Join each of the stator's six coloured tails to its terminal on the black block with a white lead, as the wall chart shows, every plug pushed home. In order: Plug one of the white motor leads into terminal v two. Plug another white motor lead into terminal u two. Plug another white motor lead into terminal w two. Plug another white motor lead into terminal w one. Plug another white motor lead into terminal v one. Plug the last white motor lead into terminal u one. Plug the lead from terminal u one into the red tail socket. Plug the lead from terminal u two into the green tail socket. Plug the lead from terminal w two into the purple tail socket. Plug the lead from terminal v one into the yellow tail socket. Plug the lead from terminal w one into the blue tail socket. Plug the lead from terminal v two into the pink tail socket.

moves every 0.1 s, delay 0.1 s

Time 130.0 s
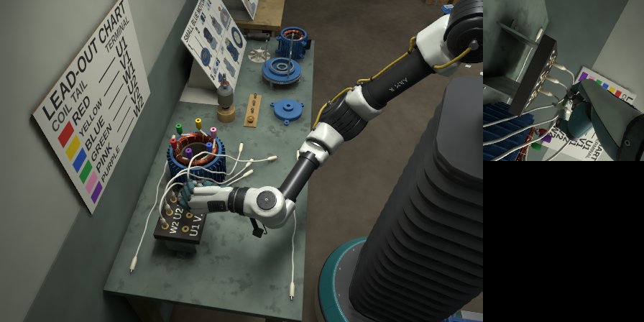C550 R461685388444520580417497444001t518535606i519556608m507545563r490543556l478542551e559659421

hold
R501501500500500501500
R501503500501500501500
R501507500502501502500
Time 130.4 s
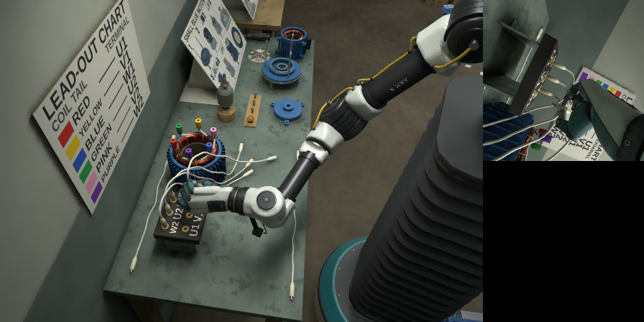C550 R461686388444520580418496444001t518535606i519556608m507545563r490543556l478542551e559659421

R501510499503501503500
R501512499503500504500
R501512499
R501511500501500502500
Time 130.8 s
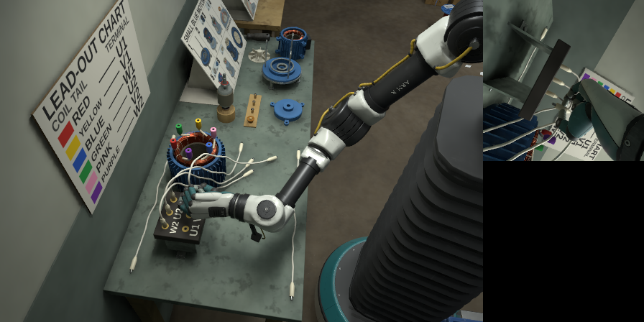C550 R461690388444515581417495444001t518535606i519556608m507545563r490543556l478542551e561660418

R501509500501500501500
R501507499
R501504499
hold
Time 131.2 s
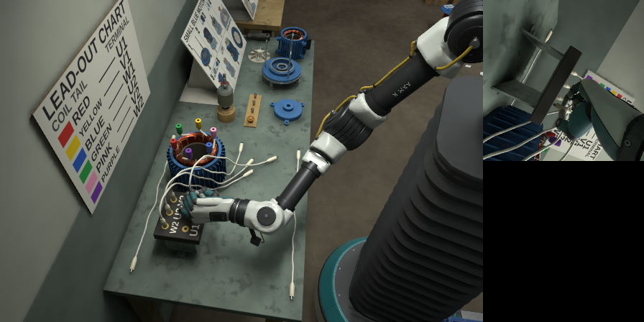C550 R461694388444513582417495444001t518535606i519556608m507545563r490543556l478542551e562661415

hold
hold
R502499500t500507497i501492495
R502500500t500508496i501491494
R502502500t500509496i502490494
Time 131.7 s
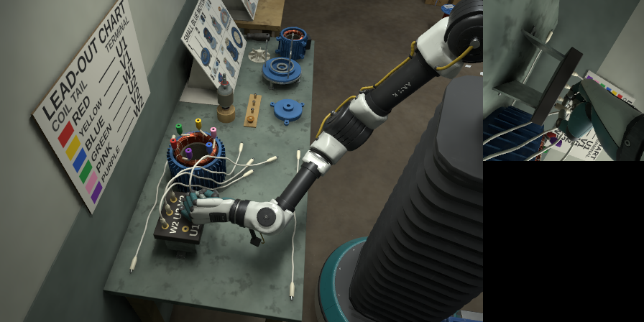C550 R461695388444514582417495444001t518535606i519556608m507545563r490543556l478542551e562661415

R501502500
R501502500
R502503500t500510496i502489494
R501503500t501512494i503488492
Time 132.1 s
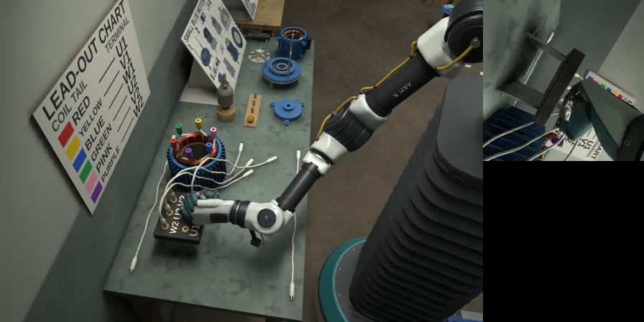C550 R462696388444513582417495444001t518535606i519556608m507545563r490543556l478542551e562662414

R501504500t501513493i503486491
R501505500t502515492i504484489
R501506500t502517491i504482488
Rt503518489i504481486
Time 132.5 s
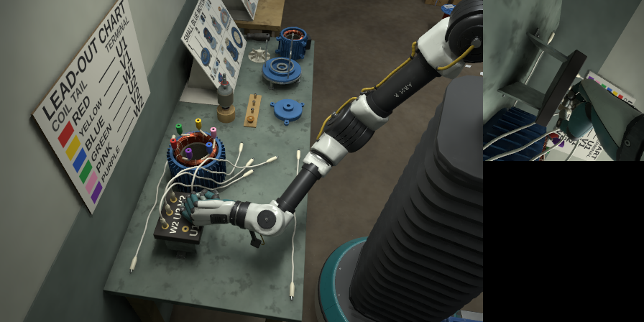C550 R462697388444513582417494444000t517535606i519556608m507545563r490543556l478542551e562662414

hold
hold
Ri504481486
Rt505520488i505479484
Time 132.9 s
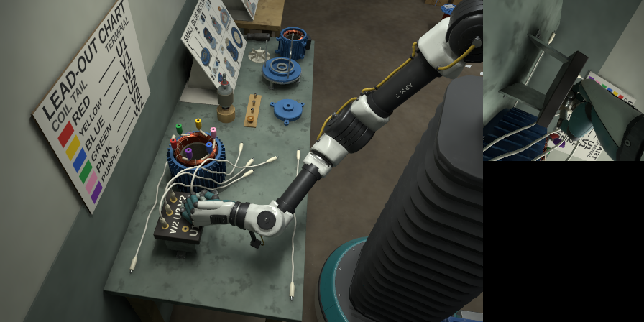C550 R461697388444513581417494444000t516536606i519556609m507545563r490543556l478542551e562662413

R502504500t505521487i505479483
R501505500
R501506500i505479483
R501507500
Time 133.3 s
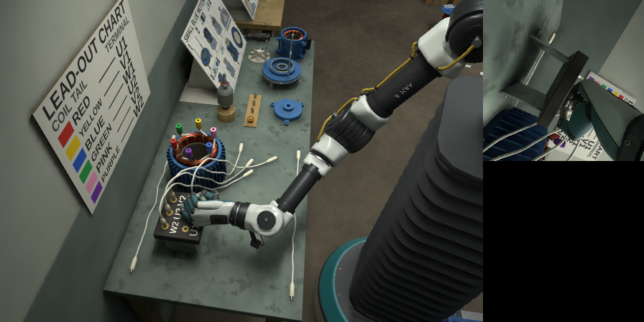C550 R461698388444513582417494444000t516536606i519555608m507545563r490543556l478542551e562662413

R502506500
R502506500
R502507500
R502508500
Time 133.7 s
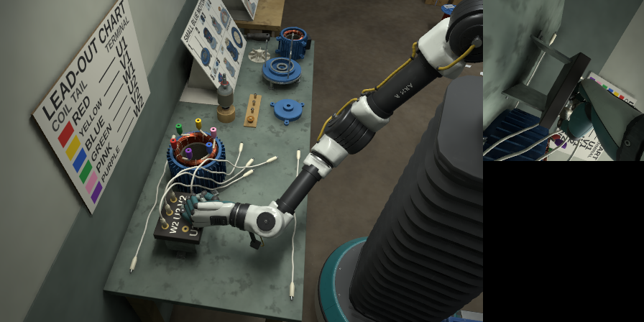C550 R461699388444513581418494444000t516536606i519555608m507545563r490543556l478542551e562662412

R502509500
hold
R502509500t506521486
hold
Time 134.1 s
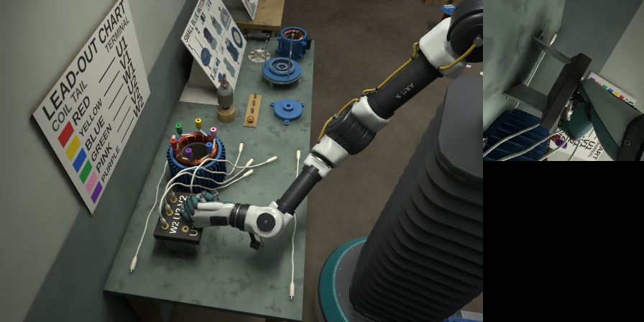C550 R461699388443513581418494444000t514536606i519555609m507545563r490543556l478542551e562662412

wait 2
R502505500
R502503500
R502500500
R502497500
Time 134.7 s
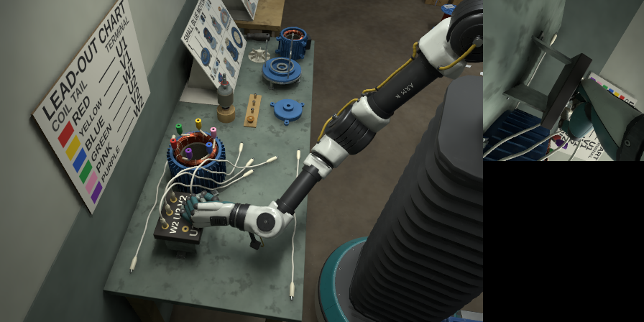C550 R461699388443513581418494444000t514536606i519555609m507545563r490543556l478542551e562662412

R502495500
R502494500
R502494499t505520487i505480485r499501499
Rt503516490i503483488
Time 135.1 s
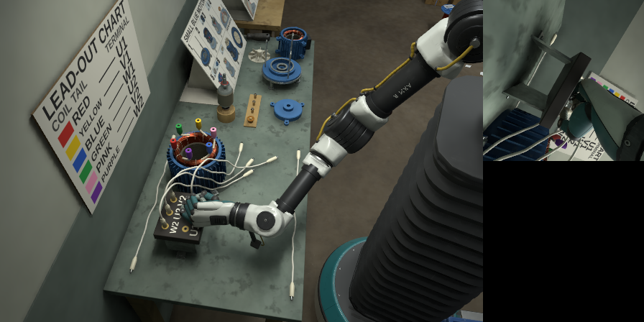C550 R461699388444514581417495444000t516536606i519555609m507545563r490543556l478542551e562662413

Rt503518489i504481487
Rt503520487i505480485
Rt503521486i504479483
Rt502519489i504481486
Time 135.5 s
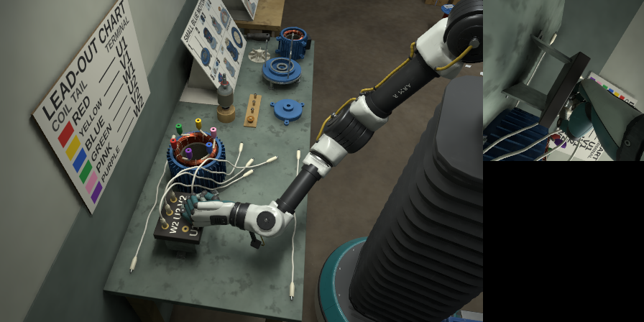C550 R462698388444514582417495444000t517536606i519555609m507545563r489543556l478542551e562662413

R501497499t502516490i504483488
R501498500t502515491i503484489
R501499500t502514492i503485490
Rt501507496i502492495
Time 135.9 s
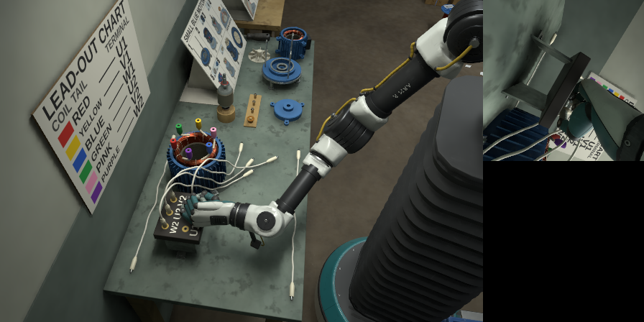C550 R461698388444513582417495444000t516536606i519555609m507545563r489543556l478542551e562662413

Rt500500501i500499500
Rt500498500i499502500
Rt500496501i499504500
Rt500490499i499512499m500499503r500499502l500499501
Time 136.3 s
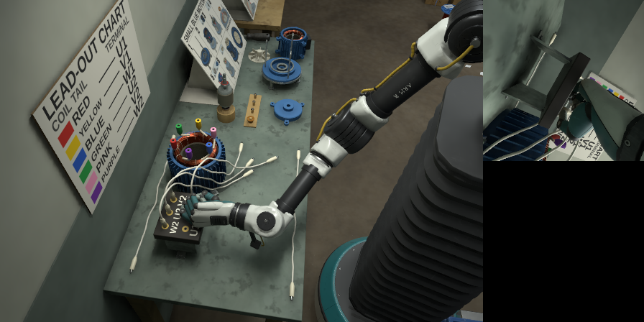C550 R461698388444513582417495444002t516534607i519556609m507545563r489543556l478542551e562662413

Ri499511499m500499506r500498505l500499504
Rt501497500i499506499r500499504l500499503
Rm499500506r501497504l501499505
R502498498i500499500m499500506r501498504
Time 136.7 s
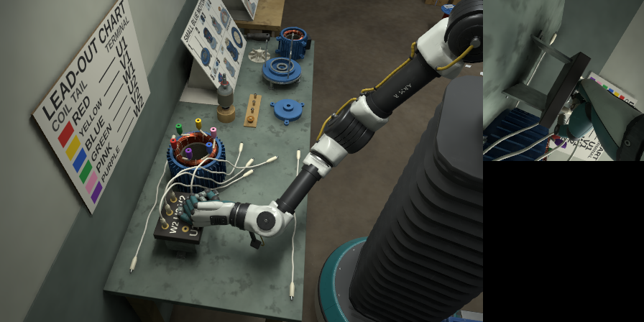C550 R461698388444513582417495444016t516525606i517568608m507544568r490542560l478540554e562662413

R504497495l501499504
R506495492t500501500r500500502l500500502
R509492489m500500501r500500502
R510488487l500500501
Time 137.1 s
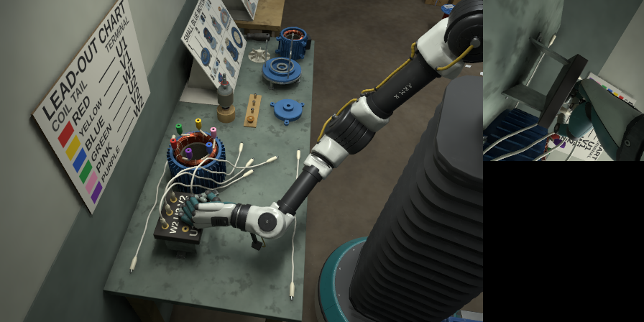C550 R462698386444514581417495444014t517527607i517567608m506544573r491540564l479539559e563662412

R511486486r500501502
R510484486
R510482487
R508482489
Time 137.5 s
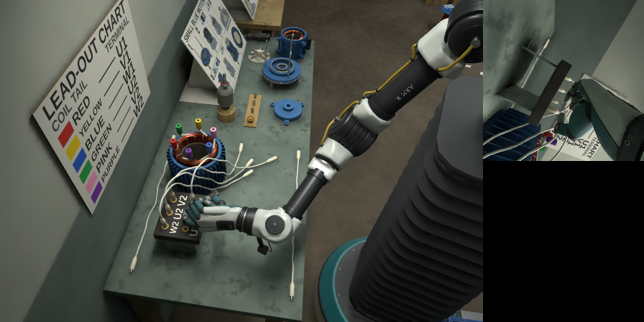C550 R466693381444514581417495444013t517528607i517567608m506544574r491540566l479539560e564663412

R508483491
R506486493
R504490495
R503494497
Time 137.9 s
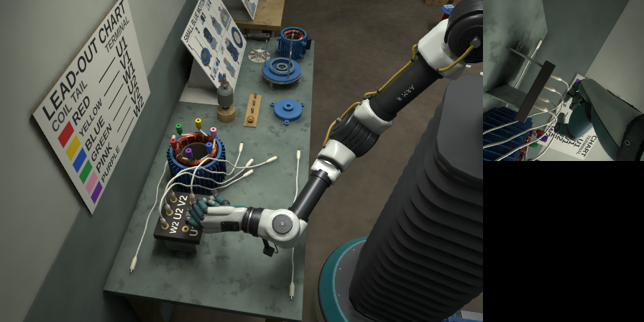C550 R469687377444514581418495444013t517528607i517567608m506544574r491540566l479539560e565664411

R502496498
hold
hold
hold
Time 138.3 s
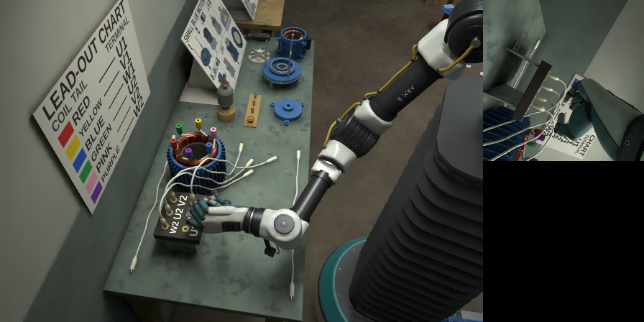C550 R469686377444514582417495444013t517528607i517567608m506544574r491540566l479539560e565664411

R503499498498501499500
R506499496495501498500
R511500492490502497500
R515501489486503496500
R518501487484503495500
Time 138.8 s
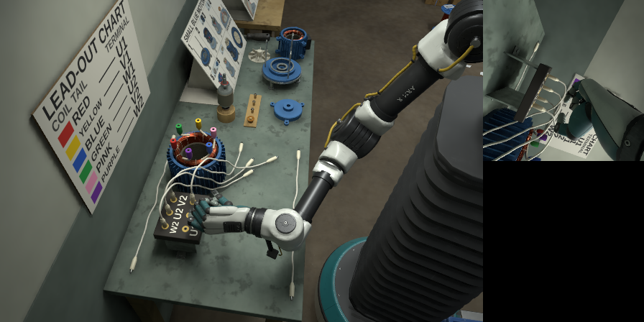C550 R471687375445520581417493445013t517528607i517567608m506544574r491540566l479539560e566664411

R518500486483503494500
R518500486482504494500
R518500486482504494500
R519500486482504494500
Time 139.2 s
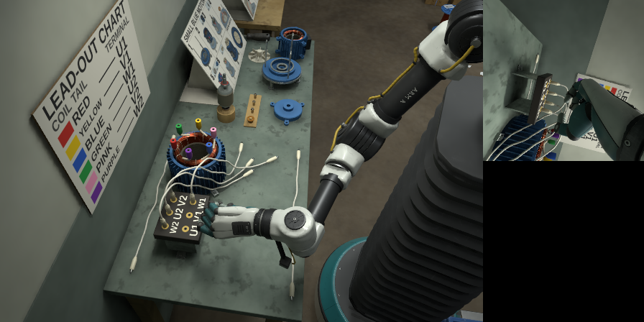C550 R478688370451543576413488451013t517528607i517567608m506544574r491540566l479539560e569666409

R519501487482504494500
R519501487482504494500
R519502487482504494500
R519502486482504494500
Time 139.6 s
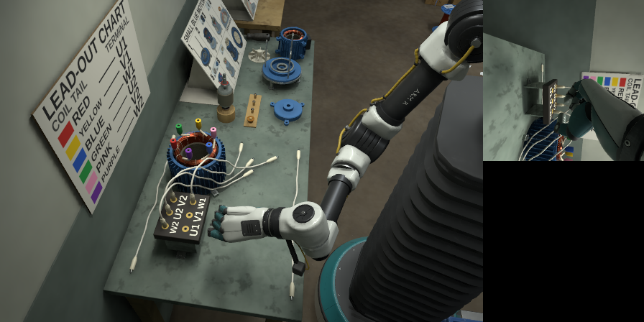C550 R486690364459564565410484460013t517528607i517567608m506544574r491540566l479539560e572667408

R519502486482504494500
R519502486482503494500
R520503487482503494500t500499500
R521506488482504494500
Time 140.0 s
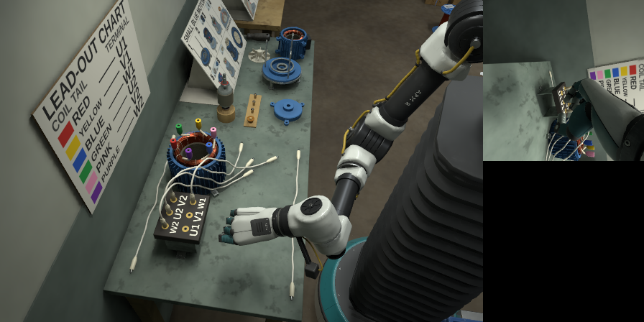C550 R493692358468582548407482469013t517528607i517567608m506544574r491540566l479539560e574668409

R522510487482504494500
R523513487483504494500
R524515488482503494500
R524515487482503494500
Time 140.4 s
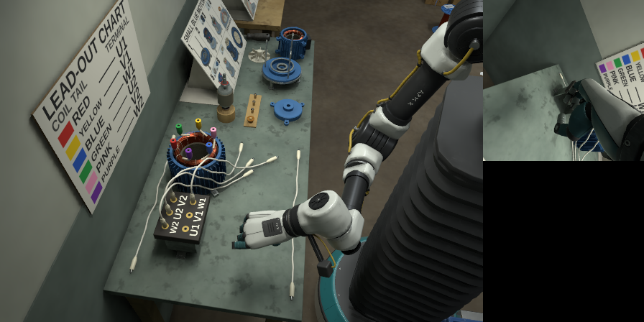C550 R502697352478593528404484478013t517527607i517567608m506544574r491540566l479539560e579669411

R524516488482504494500
R524515486482504494500
R524516486482503494500
R524516486482503494500
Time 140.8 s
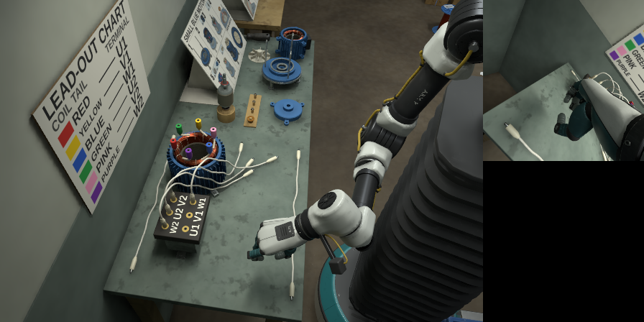C550 R512704346486599505402487486013t517527607i517567608m506544574r491540566l479539560e586671415

R523516487482504494500
R522519488483503494500
R519523490485503495500
R514527493489502496500
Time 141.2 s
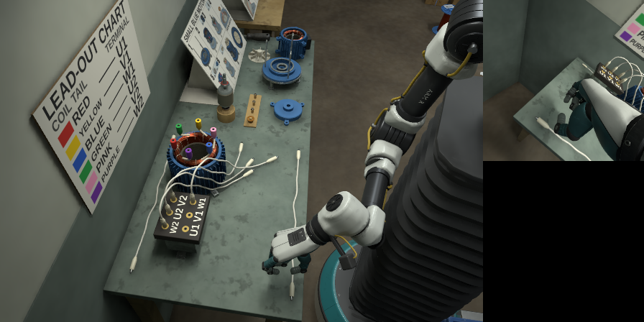C550 R521711340494598482400493493013t517527607i517567608m506544574r491540566l479539560e593672418

R510528495492501497500
R506523497
R504515499498501500500
R502507500499500500500
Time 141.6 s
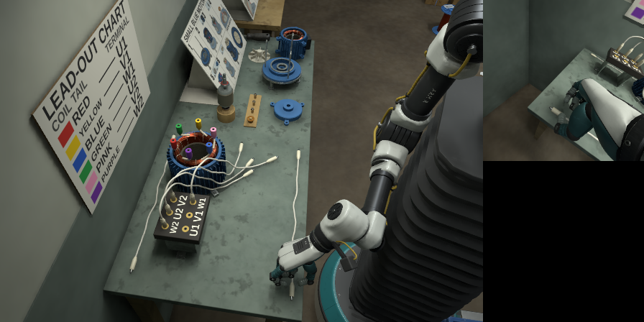C550 R525722338498595470400497496013t517527607i517567608m506544574r491540566l479539560e597672419

R502502500
hold
hold
hold
R500501498
